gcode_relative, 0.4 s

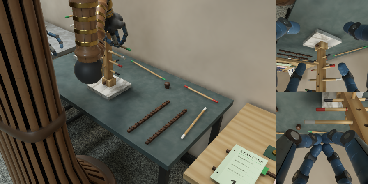R 454 -84 1098, 34 -5 -94, 77 59 25, 8, tips 0 -14 176, 13 -2 177, -2 14 177, -14 2 177. L 333 324 980, 24 -49 -84, 37 84 -39, 120, tips 0 70 179, 70 0 179, 0 -70 179, -69 0 179. Camera -573 -857 1657, 70 44 -56, 53 -84 1

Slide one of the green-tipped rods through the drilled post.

T1 G91 G1 X1.9 Y8.9 Z0.7 A0.0 B0.0 C0.0 S0.0
